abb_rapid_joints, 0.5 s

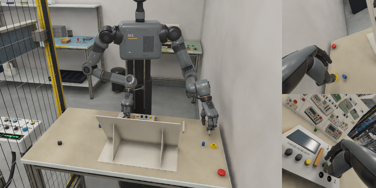R joints -11 35 -65 121 -33 -83 90, 311 -99 68, 0 0 -100, 94 -35 0, 20, tips 17 29 123, 25 64 125, 6 65 125, -13 41 67. L joints 9 25 -11 97 8 -68 33, 595 327 140, 0 0 -100, -97 -26 0, 35, tips 17 -21 123, 26 -72 125, 6 -72 125, -13 -40 66. Torso joints 815. Camera 1590 -121 863, -89 7 -45, 8 100 0
T_ROB_R: MoveAbsJ [-11.4,35.3,-64.9,120.9,-33.0,-83.1,90.4], vmax, fine, tool0;
T_ROB_R: g_MoveTo 19.6;
T_ROB_R: Set_thumb [17.1,28.6,123.2];
T_ROB_R: Set_index [25.1,64.4,125.1];
T_ROB_R: Set_middle [5.6,65.0,124.7];
T_ROB_R: Set_ring [-13.1,40.5,66.6];
T_ROB_L: MoveAbsJ [8.7,25.4,-11.1,97.1,7.7,-68.0,33.0], vmax, fine, tool0;
T_ROB_L: g_MoveTo 34.9;
T_ROB_L: Set_thumb [16.7,-21.0,123.4];
T_ROB_L: Set_index [25.8,-72.3,124.5];
T_ROB_L: Set_middle [5.6,-72.5,124.6];
T_ROB_L: Set_ring [-13.1,-40.4,66.4];
Set_torso [815.4];

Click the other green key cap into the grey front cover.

T_ROB_R: MoveAbsJ [-9.6,35.2,-64.3,121.7,-30.9,-82.9,87.3], vmax, fine, tool0;
T_ROB_R: g_MoveTo 23.3;
T_ROB_R: Set_thumb [17.1,27.5,124.2];
T_ROB_R: Set_index [25.1,66.8,125.1];
T_ROB_R: Set_middle [5.6,67.5,124.7];
T_ROB_R: Set_ring [-13.2,40.5,66.0];
T_ROB_L: MoveAbsJ [8.8,25.4,-11.2,97.0,7.7,-68.0,33.0], vmax, fine, tool0;
T_ROB_L: g_MoveTo 34.8;
T_ROB_L: Set_thumb [16.8,-21.4,123.4];
T_ROB_L: Set_index [25.7,-72.4,124.5];
T_ROB_L: Set_middle [5.6,-71.8,124.5];
T_ROB_L: Set_ring [-13.2,-40.4,66.4];
